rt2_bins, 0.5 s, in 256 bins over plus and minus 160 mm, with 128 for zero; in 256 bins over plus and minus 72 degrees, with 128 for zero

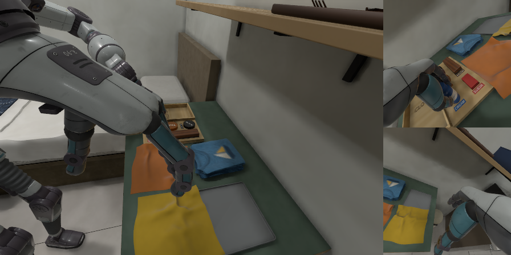R 666 -196 394, 0 0 -100, 100 0 0, 119, tips 21 -14 152, 30 130 154, 6 130 155. L 548 386 85, 4 -2 -100, -100 -8 -4, 28, tips 21 -33 153, 34 -81 155, 9 -80 155. Base. Camera 748 -351 590, 0 81 -59, 99 6 8

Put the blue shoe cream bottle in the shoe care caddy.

0 128 128 128 128 128 128 0 128 128 128 128 128 128 128 128 128 128 128 120 128 128 128 228 128 128 128 128 128 128 128 128 128 128 128 128
